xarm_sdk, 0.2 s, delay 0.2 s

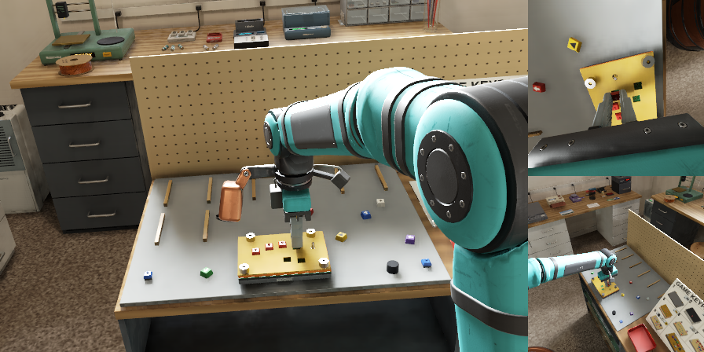R 739 -94 796, 0 0 -100, -92 39 0, 15. Base. Camera -30 287 1412, 81 -34 -49, -42 -91 -6
arm.set_servo_cartesian([739.0, -93.9, 796.3, 180.0, 0.1, -112.7])
arm.set_gripper_position(112)
base.move(0.0, 0.0, 0.0)

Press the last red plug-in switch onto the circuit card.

arm.set_servo_cartesian([740.2, -92.6, 792.7, 180.0, 0.1, -112.7])
arm.set_gripper_position(35)
base.move(0.1, 0.0, 0.0)
